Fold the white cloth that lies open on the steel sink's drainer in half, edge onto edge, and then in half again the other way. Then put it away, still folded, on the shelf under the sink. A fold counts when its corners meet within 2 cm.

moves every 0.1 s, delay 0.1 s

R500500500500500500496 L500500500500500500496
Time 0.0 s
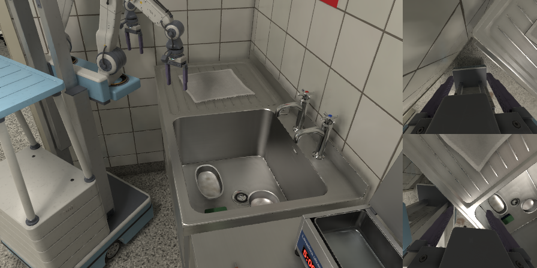C536 R474668568500600500583500444081e414564585 L410669673500600500583500444080e350568651

R502501503500497500500 L506501499500497500500
R504502507500493500489 L514502498500493500493
R508504513500487500500 L526504496500487500500
R511506517500482500482 L537506495500482500493
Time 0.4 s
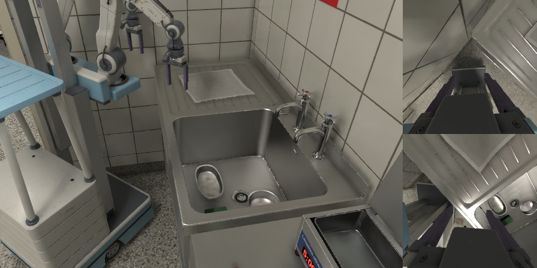C536 R474668569500600500584500446081e415564585 L412669673500600500584500446069e352569652

R513508521500479500500 L544508494500479500500
R514509523500477500493 L548508493500477500493
R515509523500476500500 L549508493500476500500
R515508524500476500493 L550508492500476499493
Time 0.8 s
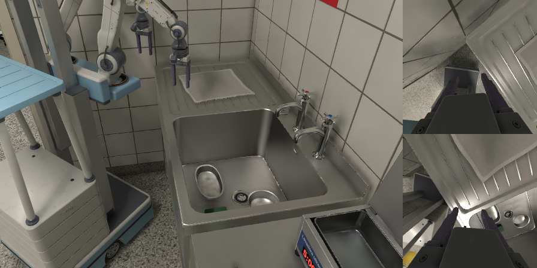C536 R478671575500600500595500468056e418565586 L426671671500600500595500468055e362574653

R515508523500476500500 L550509492500476499500
R515508524501476500493 L550509492500476499493
R515509523501476500500 L549509493500476500500
R515509524501476500493 L549508493500476500493
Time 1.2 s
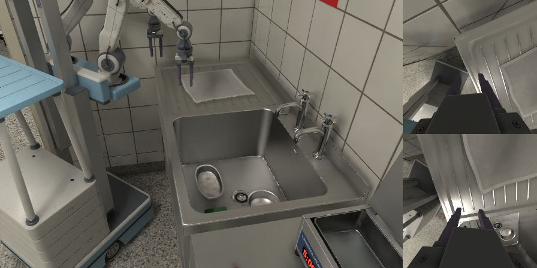C536 R483674583500600500600500494042e423567587 L442674668500600500600500494041e374582653

R515509524500476500500 L549508493500476499500
R515508524500476499496 L549508493500476499496
R513507521500478499500 L545508493500478499500
R511506518500482500500 L538507494500482500500
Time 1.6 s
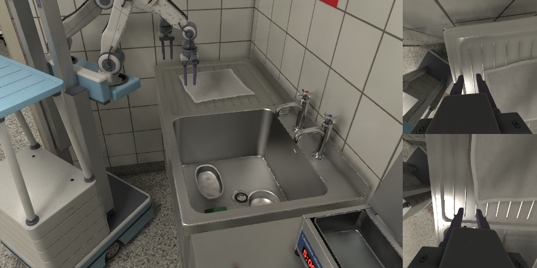C536 R488676590500600500598500520031e429568589 L457676666500600500598500520030e386593653

R507504512500487500500 L526505496500487500500
R504502507
hold
hold
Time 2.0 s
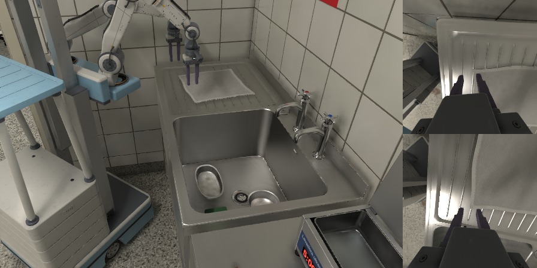C536 R490678594500600499594500533031e432570591 L465678665499600500594501533030e393605653

hold
hold
R504510498 L505509497
R508520495 L510519494
R513534493501501500500 L516534490500501499500
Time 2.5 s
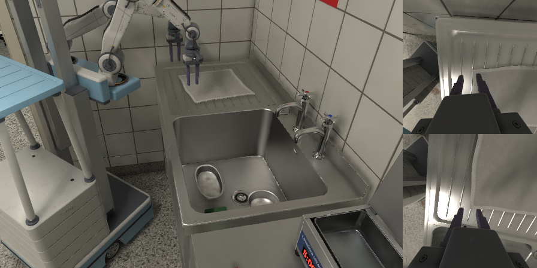C536 R491678594500600500594500534031e432570591 L465678665500600500594500534030e394605653

R515542491 L518543489
R513545492 L515546490
R509544494 L512544493
R504535497500501500500 L506534496
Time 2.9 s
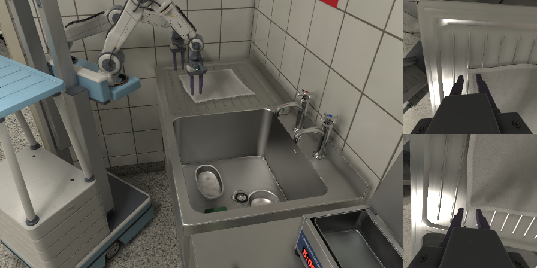C536 R495692591500600501594500533031e442575590 L471692661500600500594500533030e398614652

R501525499 L503524498
R500514500 L501514499
hold
hold
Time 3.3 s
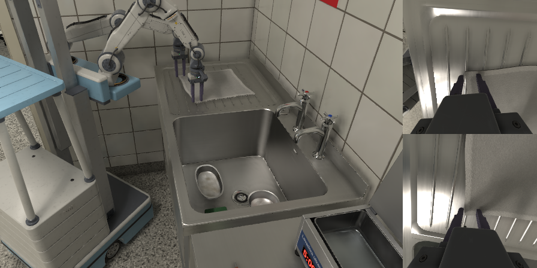C536 R496700591499600501595500532031e449579590 L472699660501600500594499533030e401620651

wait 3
R500501500 L500502500
R500502500 L500503500
L500504500
L500504500
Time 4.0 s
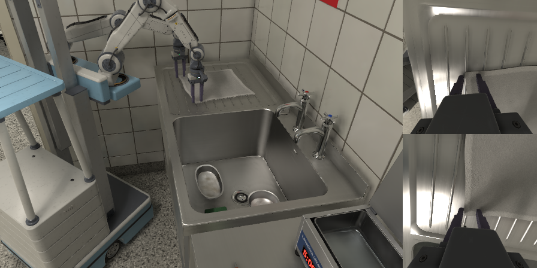C536 R496700591500600500595500532031e449580590 L472700660501600500594499533030e401620651

R500502500
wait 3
R501502500500500500490 L500504500500501501490
R501502500500500500490 L500504500500501501490
R502502500500500500490 L500504500500500501490
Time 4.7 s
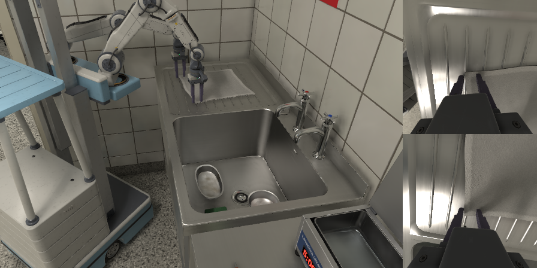C536 R496700591500600501595500532029e449580590 L472700660501600500594499533020e401620651

R501502500500500500490 L500504500500500501490
R501503500500500500491 L500504501500500501495
R501503501500500500495 L501505501500500501495
R502503501500500500495
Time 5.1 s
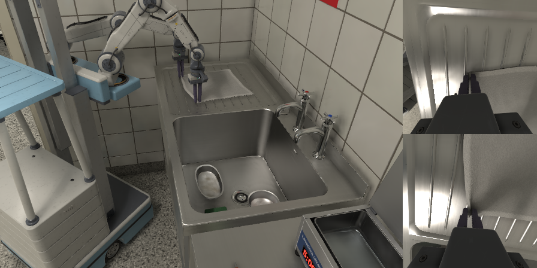C536 R496700591500600501595499532010e450580590 L473700660501600500595499532005e401621651

L501505501
L501505501500500500500
L500505501500500500490
R500503500500500501490
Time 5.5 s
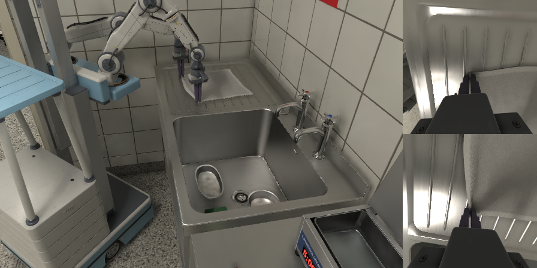C536 R497700591501600501595499532005e450580590 L473700661501600500595499532005e401623651

hold
hold
hold
R498495501 L499497501500501500500
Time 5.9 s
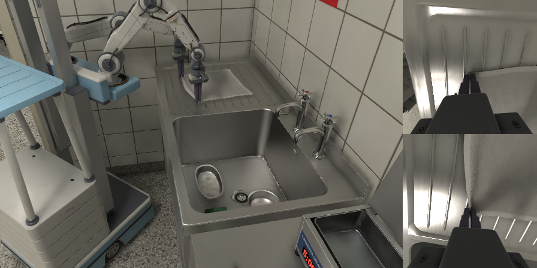C536 R497700591500600501595500532004e450580590 L473700661501600500595499532004e401622651

R496485501499501500500 L497487502501501499500
R491470502499502500500 L495472503501503498500
R486456502499504500500 L492456504501504496500
R481448503500504500500 L490448506501504495500
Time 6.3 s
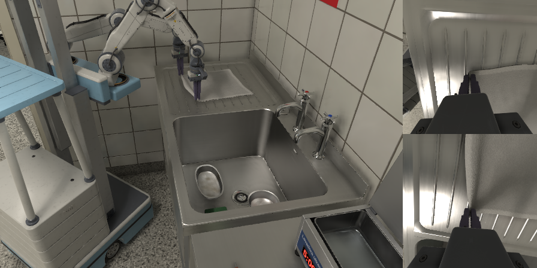C536 R495695591500600500595500531004e447578590 L472696661502600501595497531004e400619651

R478445504500505500500 L488445507502504495500
R474446504500505500500 L486446507502505495500
R472447505500505500500 L484447508502505495500
R469449505500504501500 L483448509501505495500
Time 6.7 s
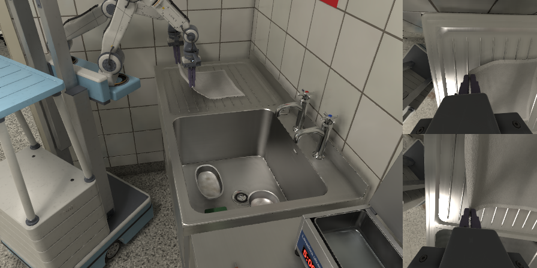C536 R489678593501600500597499526004e432570590 L469679663508600502596491526004e393604651

R468450505500504501500 L482449509501504495500
R469453505500505501500 L482453509502505494500
R473460505500505501500 L486460509502505492500
R493480506 L503480508503504489500
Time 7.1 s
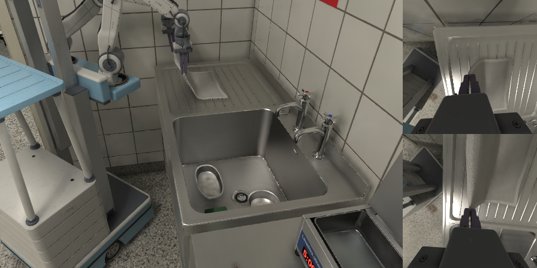C536 R479662594501600500598499521004e416565590 L463663666515599503597485521004e384591652

R515502506 L522502508503503487500
R534520506 L537520507504501486500
R543529506500501500500 L543528507503501486500
R544532506 L544531506503500486500
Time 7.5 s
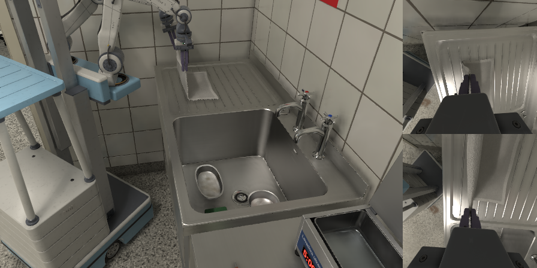C536 R483662596499600500598501519004e416565591 L469663668527596505594472518004e380587652

R544534506 L543533506503500486500
R542536506 L542535506503500487500
R539536506 L539535505503500488500
R533532505 L533532505502500490500
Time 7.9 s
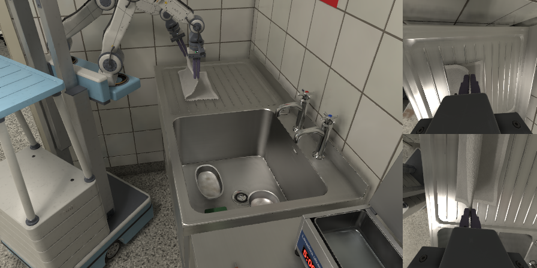C536 R497673598500600500598500519004e433570592 L483673670540591508590459517004e387594653

R525526504 L526526503502500491500
R516516502 L516516502501500494500
hold
R503503500
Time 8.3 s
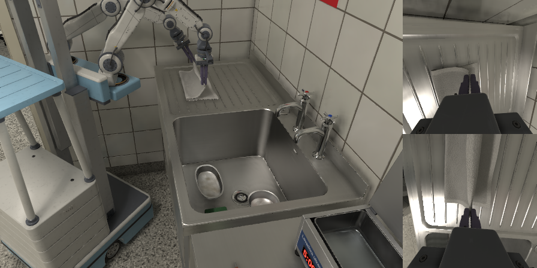C536 R504681599500600500598500519004e443576593 L491681671548587510586451516004e392602653

hold
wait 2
R505504499 L505505499
R511509498 L510509498499500499500
R519517497 L517516497
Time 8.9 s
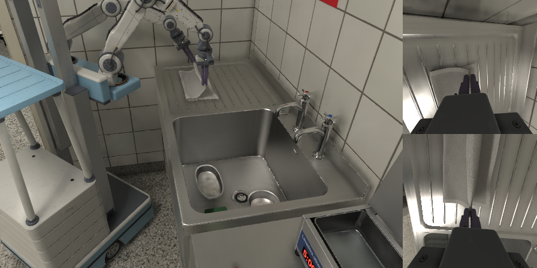C536 R505681599500600500598500519004e444576593 L491682671549587510585451516004e392602653

R523522496 L522521496
R523525497500500499500 L522524497499500499500
R521526498 L520525498
R516524499 L516523499499500498500
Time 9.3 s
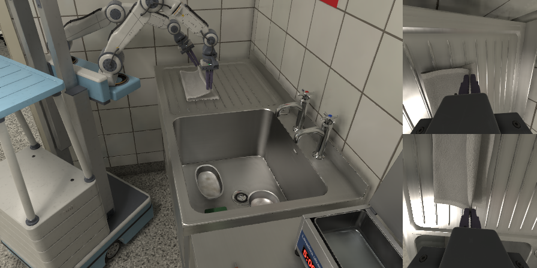C536 R511687598500600500598500519004e451582593 L497688670549587509585450516004e397611653

R512522500 L512521500
R508518500 L508518501
R504514501 L505514501
L503509501
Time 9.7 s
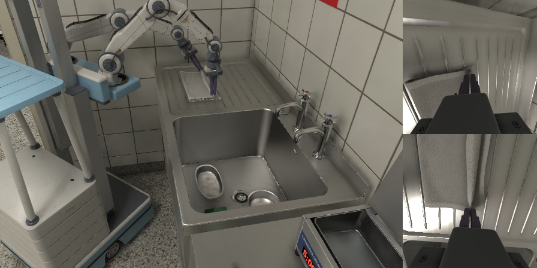C536 R516695598500600500598500519004e457587594 L501695670550586508585450517004e400619654

R501504501
hold
hold
R500500500
hold
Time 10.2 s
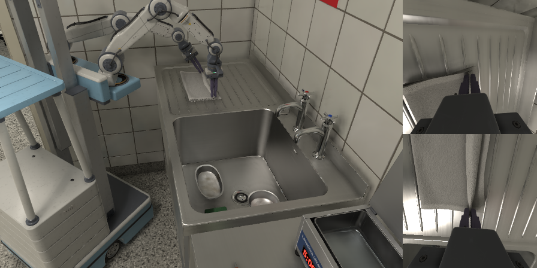C536 R516697598501600500598499519004e458588594 L502697670550586508585449517004e401622654

hold
R501497500
R503494500
R506494500
R509498500
R508502500
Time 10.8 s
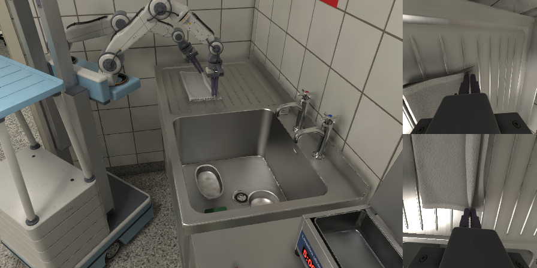C536 R517695598501600500598499519004e458588594 L502697670550586508585449517004e401622654

R506505500
R503504500
R501503500
hold
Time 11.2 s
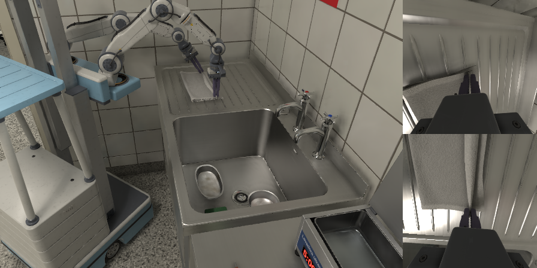C536 R519697598501600500598499519004e460589594 L502697670550586508585449517004e401622654

hold
R500500500500500500520 L500499501500500501520
R500497500500500500521 L500497501500500501521
R503490502499502500500 L503490501501501500500
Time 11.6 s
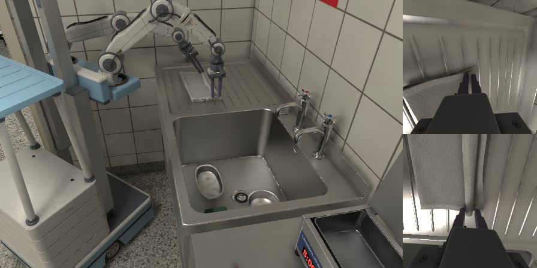C536 R519697598501600500598499519024e460590594 L502697670550586508585450517007e401622654

R505481506499505499504 L503483500502504500504
R503473515499511499500 L498474500504509500500
R498469525499517498503 L491468498507515501503
R492470535499521498500 L482470498508518501500
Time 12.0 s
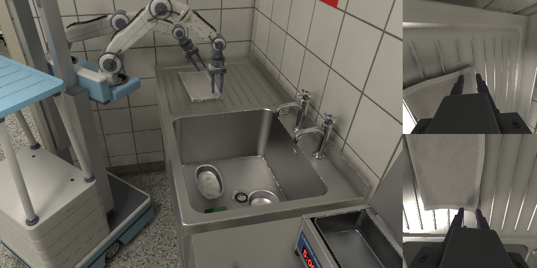C536 R520691601501600499599499512032e458588595 L503691670550586507586449511032e400621654

R488474541499523498500 L478474497510520501500
R488481543500524498500 L477481497510521501500
R489487542500524498500 L479487497510521501500
R491492541499524497500 L481492498510521501500
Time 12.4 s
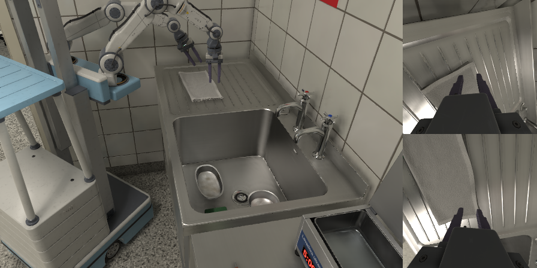C536 R518684611503600498600497491032e453584600 L497684669551586506586450490032e395608654

R492495540499524497500 L482495498509521501500
R493496540499524497500 L483496499510521501500
R494497540500524498500 L483497499509521501500
R494498540500524498500 L483497498510521501500
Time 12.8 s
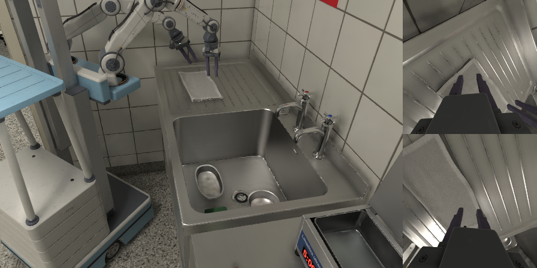C536 R515681626506600495592493462032e451583606 L491682669551586503580453463032e391601654

R494498541499524498500 L484498498510521501500
R494498541499525498500 L484498497510521502500
R494498540499525497503 L484498498510521501500
R494499540499525497500 L483498498510521501500
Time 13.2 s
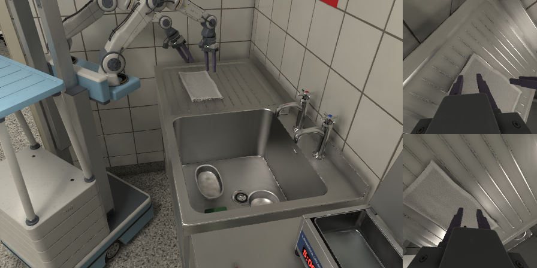C536 R513681639506600492579490440032e450585613 L486681668551586501570460441032e388597654

R494499540500524497500 L483498498510521501500
R493499540500524498500 L483498498509521501500
R494499539500524498500 L483498499509522502500
R493499540499524498500 L483498499510522501500
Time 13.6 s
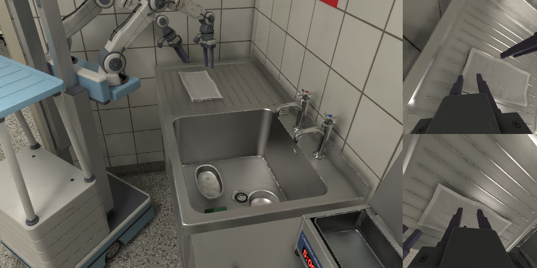C536 R512681651507599490560488421035e450588620 L480680668550587498554467422032e385593655

R493499540499524497503 L483499498510521501500
R493500540499524497500 L483499497510521501500
R494499539499524497500 L484499498510520501500
R495500535499522498500 L486499498509519501500
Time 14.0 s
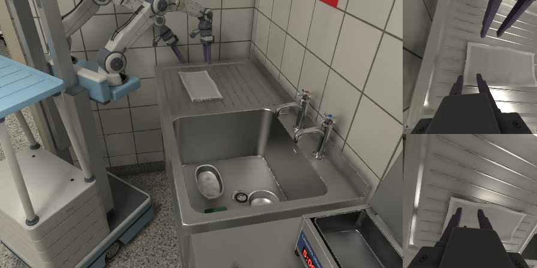C536 R510680664507599487537485408038e450594628 L475680667548587496534477409032e382589655

R495500529500518498500 L488500499507516501500
R496500519500512499500 L492499499
R498500510
hold
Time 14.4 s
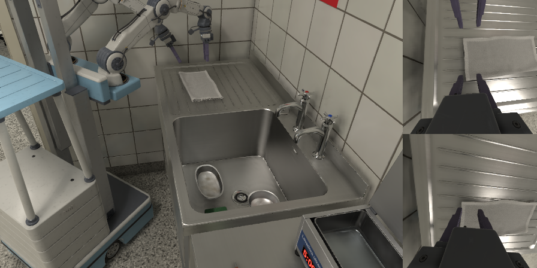C536 R509680672506599485519484403038e451600634 L471680667547588495519484403032e380587655

hold
hold
hold
R496508499500499500500 L503509499
R492518498500498500500 L506519498500499500500
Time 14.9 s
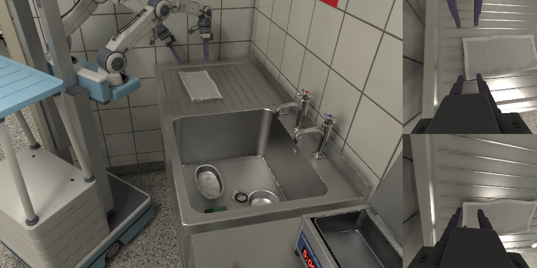C536 R509680673506599485518484403038e451601635 L471680667547588495519484403032e379587655

R488530497500497500500 L510531497500498500500
R487537497500496500500 L512538497500497500500
R489538497500496500500 L509539497500497500500
R492535498 L506536498500497500500
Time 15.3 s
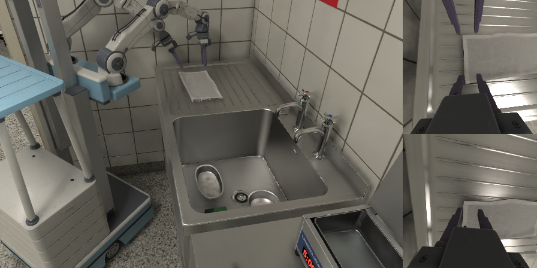C536 R505689672506599485521484404038e450600635 L474689666547588496521484403032e384592655

R496527498501498500500 L503528499
R498520499 L501520500
hold
R500506500 L500505500
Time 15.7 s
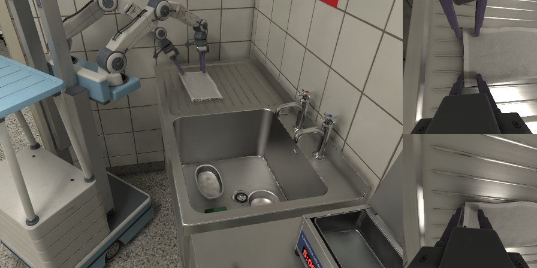C536 R504697672506599486523485404038e451602636 L475697666547588497523484404032e388597655

hold
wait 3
L500502500
R500501500
R500503500 L500503500
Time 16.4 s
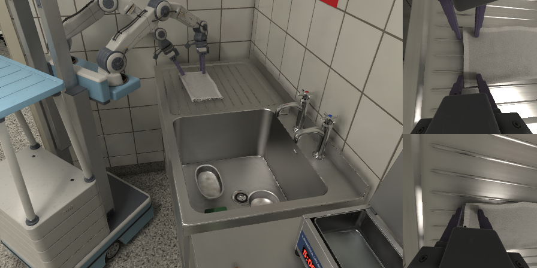C536 R504699672506599486523485404038e451602637 L475698666547588497523484404032e388598655

R500504500
R500505500
R500505500 L499503500
hold
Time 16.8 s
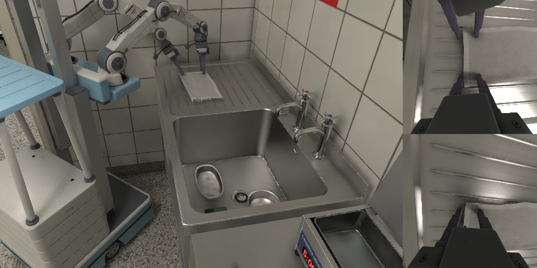C536 R504700672506599486523485404038e452603637 L475698666547588497523484404032e388598655

hold
hold
R500504499499500500490 L500503499500500501490
R500505499499500500490 L500504499500500501490
R500505498499500500490 L500503498500500501490
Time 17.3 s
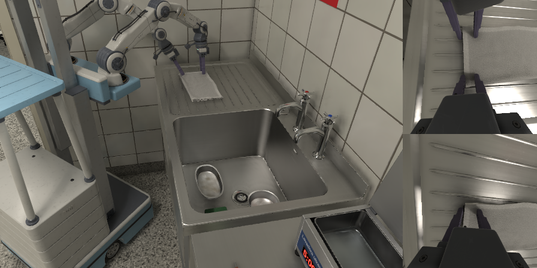C536 R504700672506599486523485404028e452603637 L475699666547588497523485404022e388598655

R500504498500500500490 L500503498500500500490
R500504498500500500490 L500503498500500500494
R501504498500500500491 L500503498500500500494
R501504498500500500493 L500503498
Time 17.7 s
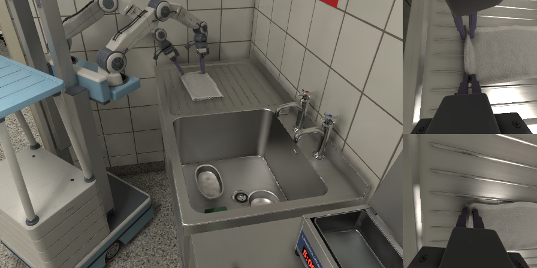C536 R504700671507599486523485404010e452603637 L476699665547588497523485404007e389598655

R501505498500500500495
L500503498
hold
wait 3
R501499495 L500497495499500501500
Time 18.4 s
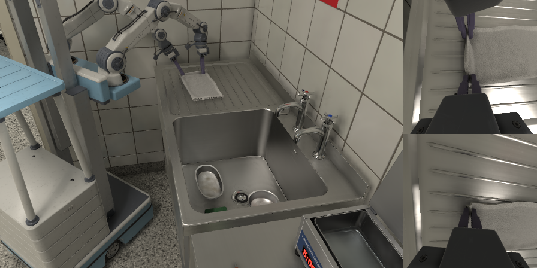C536 R504700671507599486523485404007e452603637 L476699665548588498523485404007e389598655

R502491491501499501500 L501490491
R504480484503499502500 L503478484498500502500
R506467479504499502500 L505467479
R507459475506499503500 L507459474498499502500
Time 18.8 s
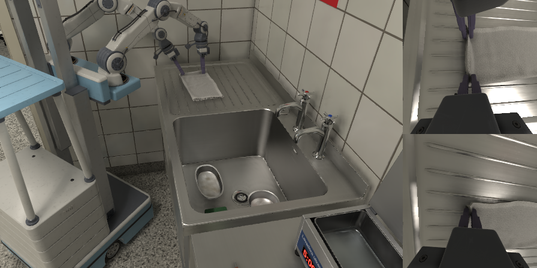C536 R504698669506599487524486404006e452601635 L476696663547588497523484404007e388597654

R507455472508500503500 L508457471497499501500
R508454470509500504500 L509457467497500501500
R508454467510500505500 L509458464497500501500
R510458463511500506500 L510462460497501502500
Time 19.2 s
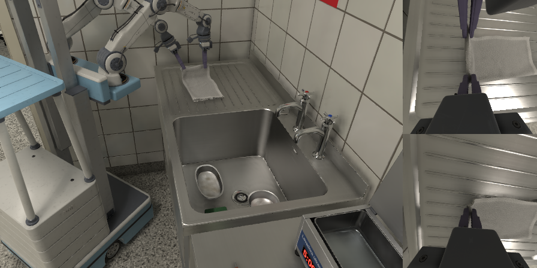C536 R507685660503600494524494403006e450591625 L478684654546589495524482405007e385592649

R511464459512500506500 L512466456496500502500
R512470455513500506500 L512472453496501502500
R512476452514499506500 L513476451496501501500
R513483449514499506500 L513483450496501501500
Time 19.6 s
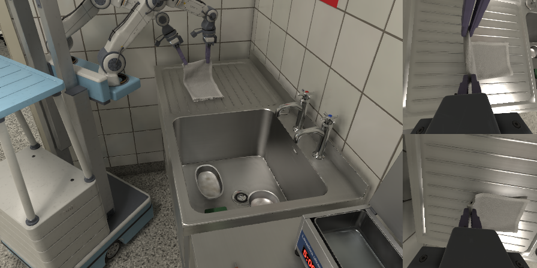C536 R510673648497600507524507403006e449584613 L482672641544589491524479405007e385591644

R514491448515499507500 L514491448495500502500
R514502448515499507500 L514502448495501502500
R514511450515499507500 L513512449495501502500
R513521453515499507500 L512521452495501501500
